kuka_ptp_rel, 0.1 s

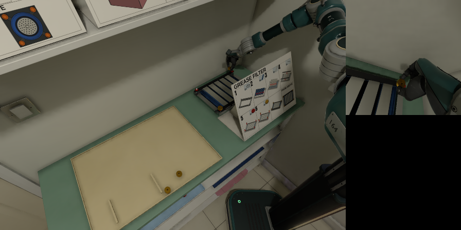R joints 75 109 -120 86 -135 28 -93, 210 -722 943, 0 0 -100, 34 -94 0, 11, tips 15 28 124, 15 64 125, 7 45 63, -10 42 56, -22 41 51. Torso joints 843. Base. Camera 479 274 1649, 8 -65 -76, -100 -5 -7

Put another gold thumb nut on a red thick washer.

PTP_REL {A1 -0.72, A2 -0.17, A3 -0.12, A4 -1.72, A5 2.16, A6 -1.68, A7 -1.92}
GRIP(0.0)
